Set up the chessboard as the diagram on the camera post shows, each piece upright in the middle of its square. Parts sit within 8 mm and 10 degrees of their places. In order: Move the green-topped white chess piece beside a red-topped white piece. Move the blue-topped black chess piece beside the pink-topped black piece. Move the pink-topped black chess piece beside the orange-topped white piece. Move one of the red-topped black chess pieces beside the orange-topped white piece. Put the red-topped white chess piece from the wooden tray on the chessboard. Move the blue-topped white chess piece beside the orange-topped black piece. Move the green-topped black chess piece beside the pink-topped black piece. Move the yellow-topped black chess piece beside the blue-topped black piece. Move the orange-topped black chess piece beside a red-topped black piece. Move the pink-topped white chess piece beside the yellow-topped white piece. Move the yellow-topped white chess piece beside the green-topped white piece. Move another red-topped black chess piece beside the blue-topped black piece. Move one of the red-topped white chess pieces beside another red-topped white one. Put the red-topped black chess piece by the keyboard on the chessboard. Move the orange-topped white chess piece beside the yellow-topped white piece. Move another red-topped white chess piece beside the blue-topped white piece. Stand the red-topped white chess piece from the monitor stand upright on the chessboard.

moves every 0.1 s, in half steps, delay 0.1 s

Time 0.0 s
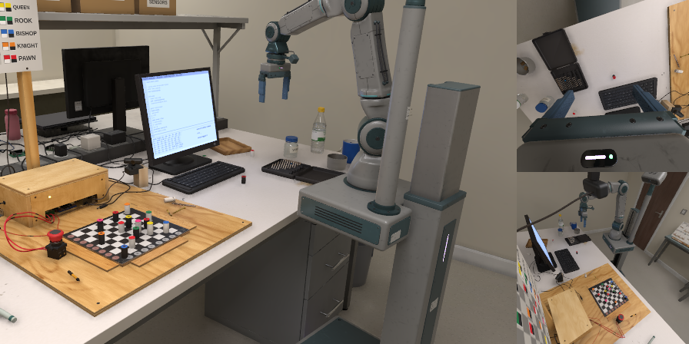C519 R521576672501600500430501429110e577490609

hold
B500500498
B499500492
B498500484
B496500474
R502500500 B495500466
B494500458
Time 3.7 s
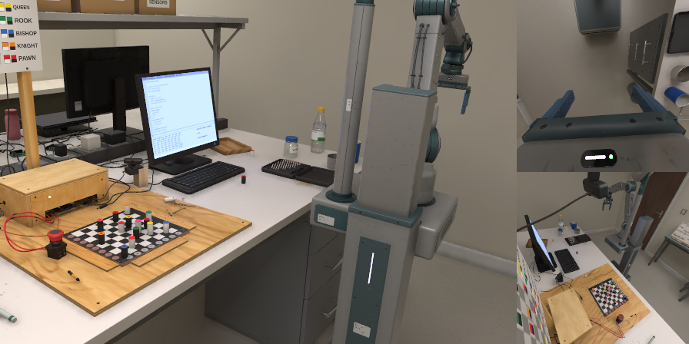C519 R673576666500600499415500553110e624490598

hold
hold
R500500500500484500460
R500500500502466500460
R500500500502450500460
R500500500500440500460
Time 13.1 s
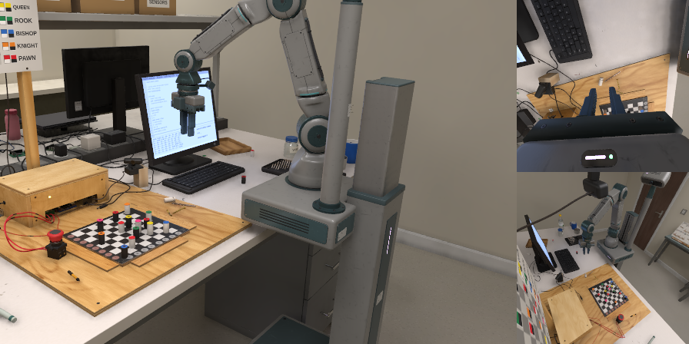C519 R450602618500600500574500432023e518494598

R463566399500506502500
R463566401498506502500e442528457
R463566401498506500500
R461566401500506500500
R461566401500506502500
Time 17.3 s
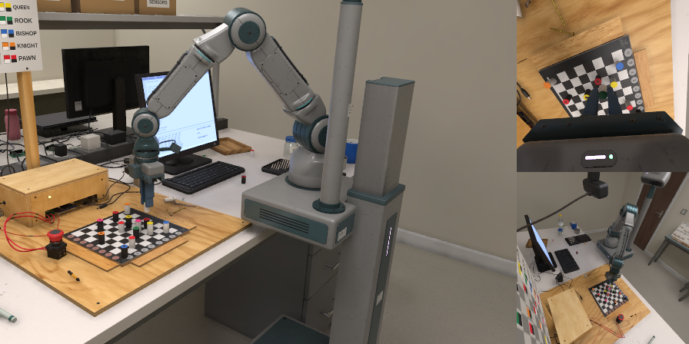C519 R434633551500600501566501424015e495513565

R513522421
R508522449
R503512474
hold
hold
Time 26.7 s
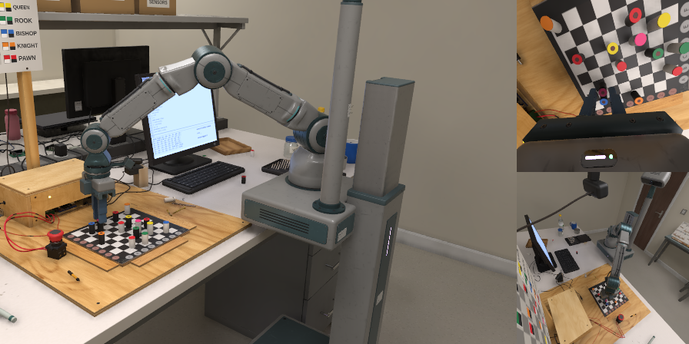C519 R402646551500600500566500425023e473537566

R500512500
hold
hold
hold
R502500500500500500477
hold
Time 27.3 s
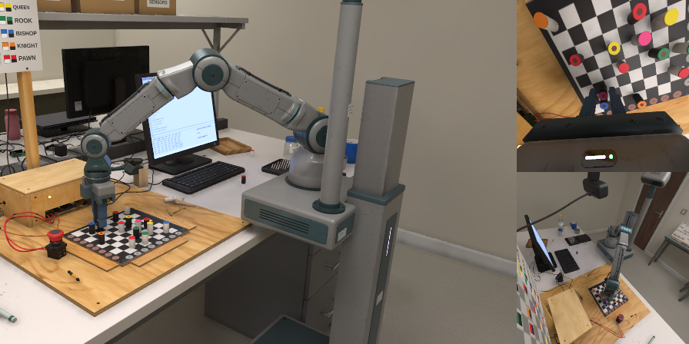C519 R402647551500600500566500425015e473538566

hold
hold
R500492500
R500480500
R500462500
R500448502e516474498
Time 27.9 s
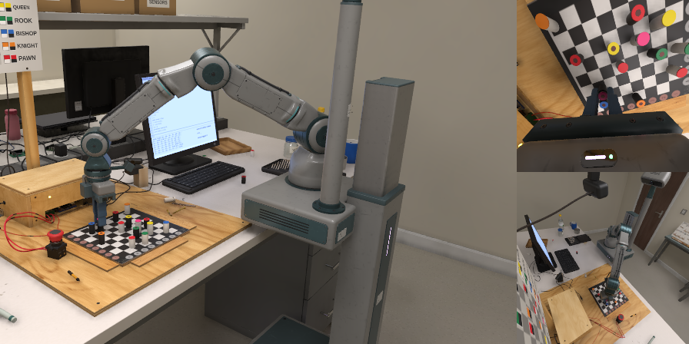C519 R402645551500600500566500425015e474536567

R503448510500496500500
R509458527500492500500
R517474550500486500500
R521482569500480500500
R523490579500478498500
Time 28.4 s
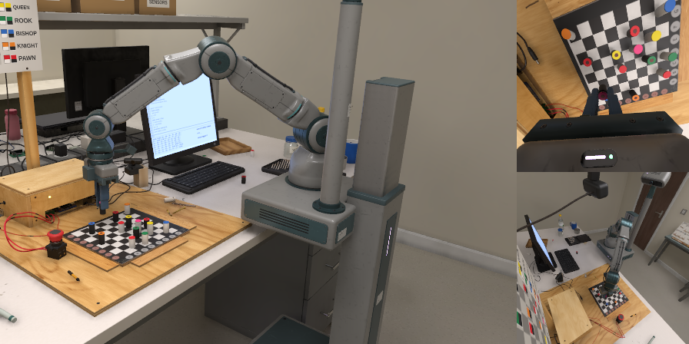C519 R404635558500600500571500430015e478527572

R525500583502476498500
R524510575500478500500
R519516561500482500500
R511514542500490500500
hold
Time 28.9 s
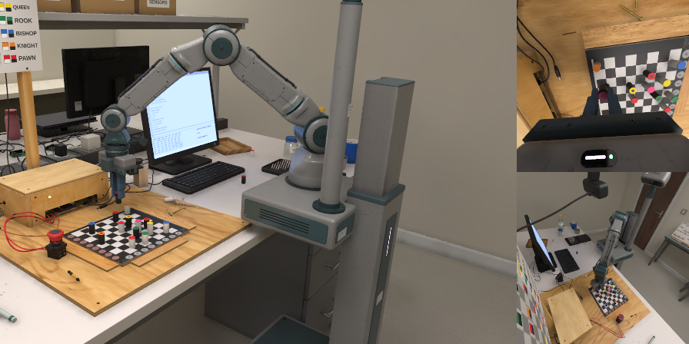C519 R409636576500600500582500443015e478523582

R502502504
hold
hold
hold
R500522498
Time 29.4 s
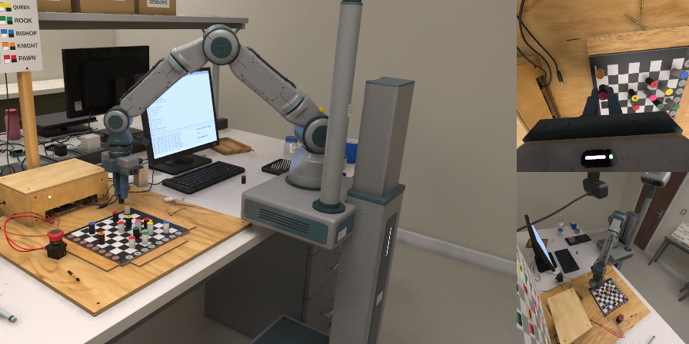C519 R410637577500600500583500444015e478523582

R500542498
R500552500500498500500
R500540500
R502528500
R500516500
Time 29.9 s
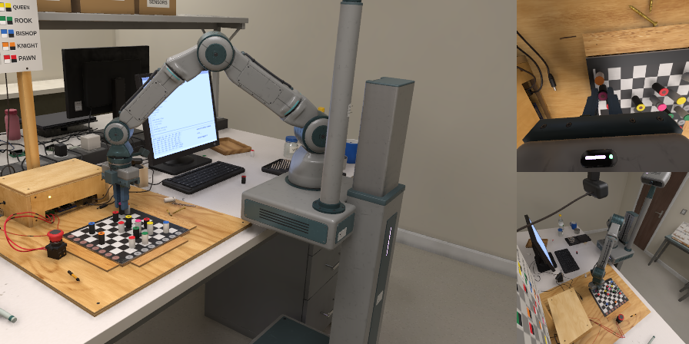C519 R410646577500600500583500445015e475528582

R500508500
hold
hold
R500502500500500500510
R500502500500500500507
hold
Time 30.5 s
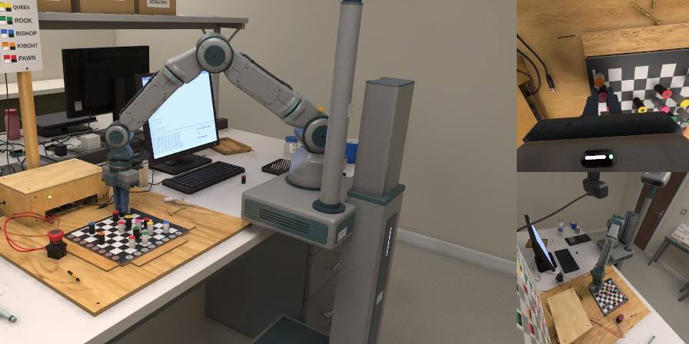C519 R410647577500600500583500445024e474529582

hold
R502488500
R502468500
R499460492500508500500
R493468475500522500500e513492471
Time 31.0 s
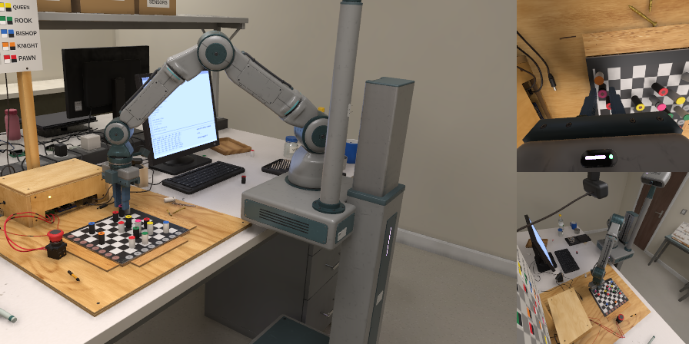C519 R410643577500600500582500443022e476526582

R490486461500532500500
R489500454500536500500
R492504467500530500500
R496504485500516500500
hold
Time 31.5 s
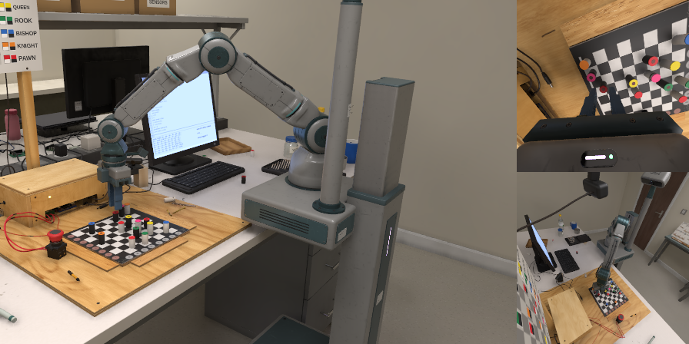C519 R407641568500600500566500425022e477528574

R500500500
hold
hold
hold
R502514502
R502530502
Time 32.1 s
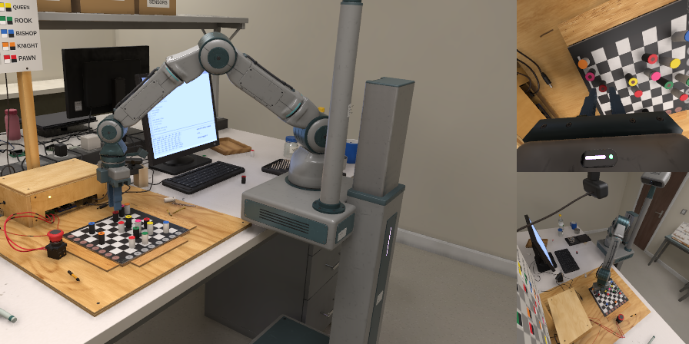C519 R407642568500600500566500425022e476528574

R500534502
R500526500
R500512500
R502506500
hold
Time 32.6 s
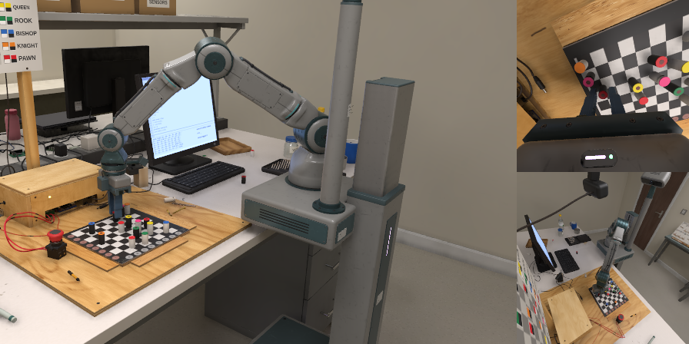C519 R407648569500600500566500425022e474531574

hold
hold
R500498500500500500477
hold
hold
hold
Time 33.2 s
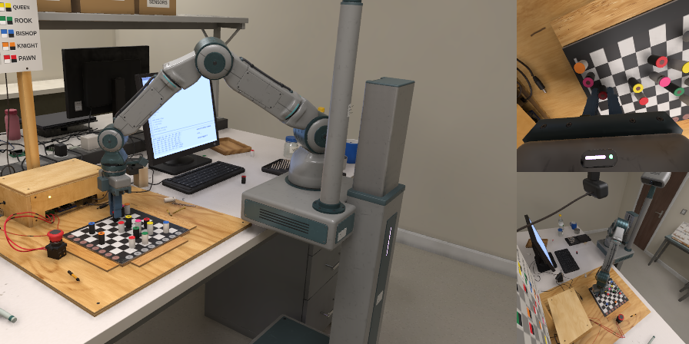C519 R407648569500600500566500425015e474531574

R500494500
R500480500
R500462500
R500448500
R509448505500506498500
R527462511500518498500
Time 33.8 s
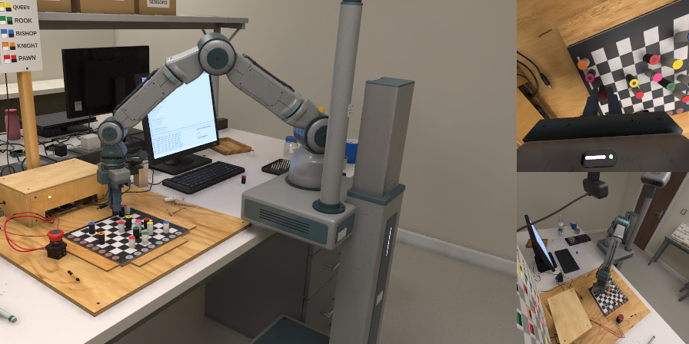C519 R408639569500600500565500424015e478526575

R546478519500532500500
R562490525500542500500
R565500527500544500500
R556508524500538498500
R536512516500526498500
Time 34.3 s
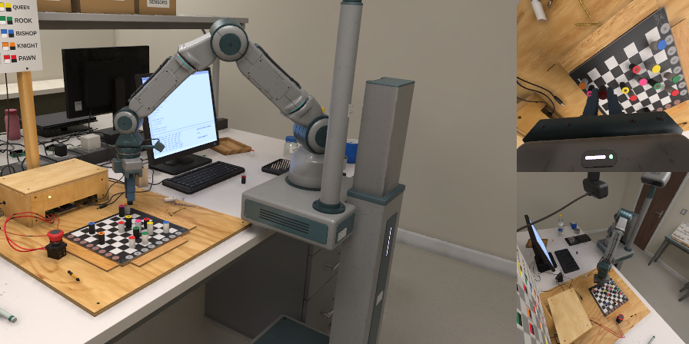C519 R420636574499600500540500408015e486517575

R517508508
R506502503500504500500
hold
hold
hold
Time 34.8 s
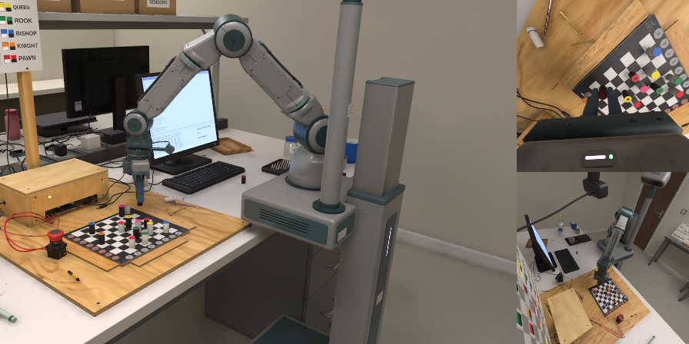C519 R424637575500600500532500405015e487516575

R500522500
R500544500
R500552502
R498540500
R500526500e487516492
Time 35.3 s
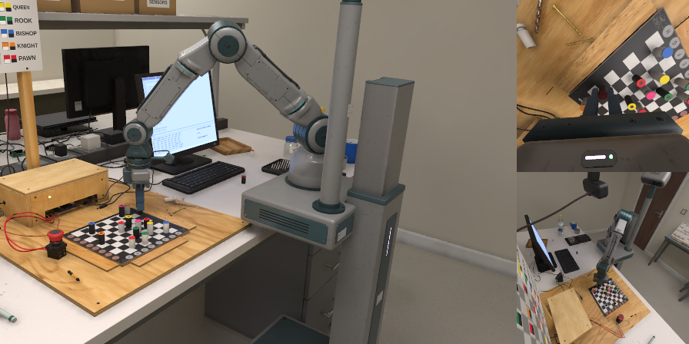C519 R424646576500600500532500405015e482521574

R500516500
R500508500
hold
hold
R500502500500500500510
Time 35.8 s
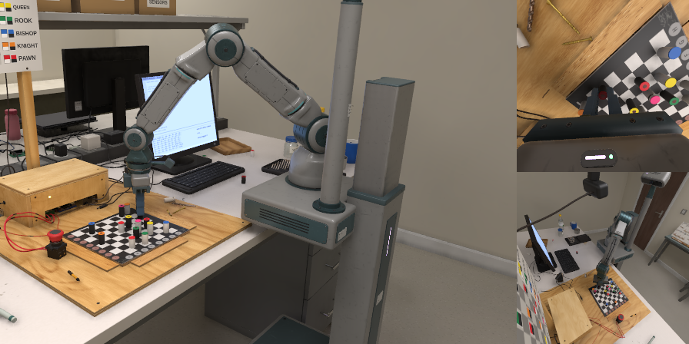C519 R424648575500600500532500405015e481522573

R500502500500500500508
hold
hold
R502486500
R502464500
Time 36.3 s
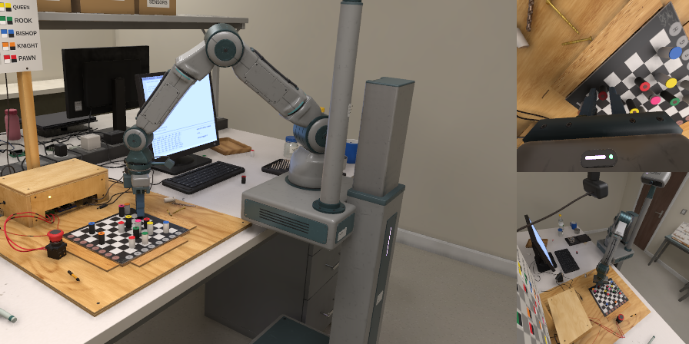C519 R424648575500600500532500405023e482522573

R505446513
R514440534500502500500
R525444561500504500500
R535454582500504500500
R543470599500506500500
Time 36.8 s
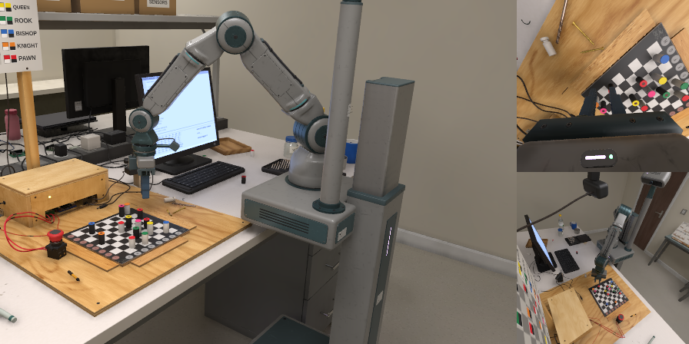C519 R428634586500600500530500405023e490512580

R548484612500506500500
R551492618500508498500e518478552
R551496622500508500500e516484552
R551500620500508500500
R553500623500506500500
